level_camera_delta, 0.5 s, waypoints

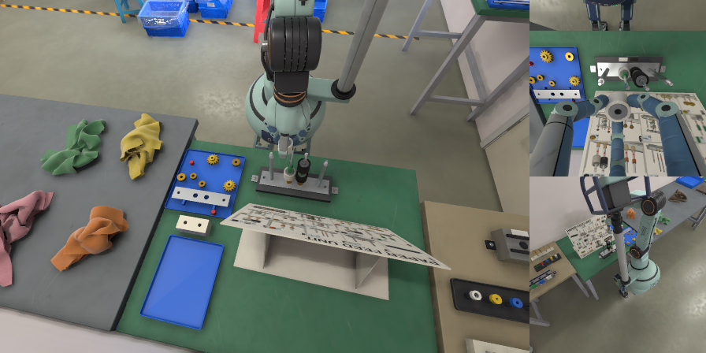R 37 485 354, 0 100 0, 76 0 -65, 30, tips 0 -23 147, 21 12 147, -20 11 146. Base. Camera 1484, -2 88 48, 100 3 0

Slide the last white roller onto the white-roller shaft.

R501500501500500500486t500507498i491495497m507497497 B500500500
